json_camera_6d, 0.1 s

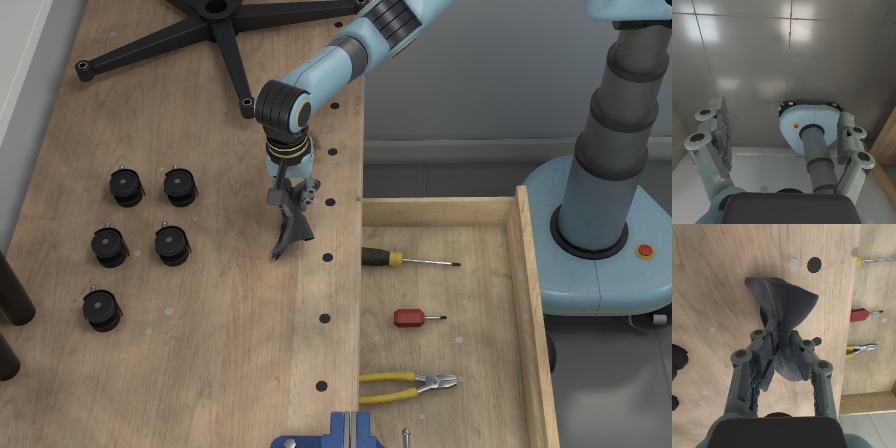R -65 -33 1452, 6 60 80, 99 8 -13, 5. L 834 98 1322, 6 59 80, -100 1 7, 104. Camera 1362, -6 -60 -80
{"right": {"position": [-0.065, -0.033, 1.452], "rotation": [0.142, -0.795, 0.589, 0.988, 0.079, -0.131], "gripper": 0.005}, "left": {"position": [0.834, 0.098, 1.322], "rotation": [-0.032, 0.805, -0.592, -0.998, 0.008, 0.066], "gripper": 0.104}}

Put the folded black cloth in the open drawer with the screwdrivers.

{"right": {"position": [-0.030, -0.031, 1.434], "rotation": [-0.074, -0.782, 0.618, 0.996, -0.092, 0.003], "gripper": 0.007}, "left": {"position": [0.834, 0.099, 1.322], "rotation": [-0.033, 0.805, -0.592, -0.998, 0.008, 0.065], "gripper": 0.104}}
